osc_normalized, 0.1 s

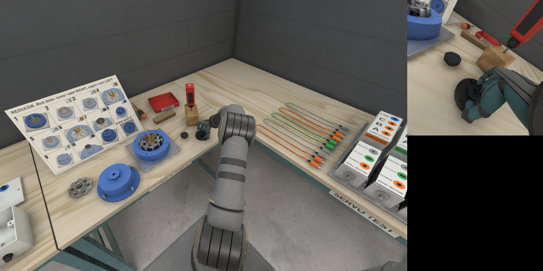R 498 -329 5, 3 24 -97, 99 -15 0, 27, tips 13 12 90, 13 66 91, 5 37 57. Base. Camera 0 104 670, 52 -47 -71, -67 -75 0

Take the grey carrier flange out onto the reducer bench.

[0.000, 0.004, 0.026, 0.000, 0.000, 0.000, 0.33, 0.003, 0.016, -0.001, 0.000, 0.000, 0.000, 0.000, -0.004, 0.015, 0.000, 0.000, 0.000]
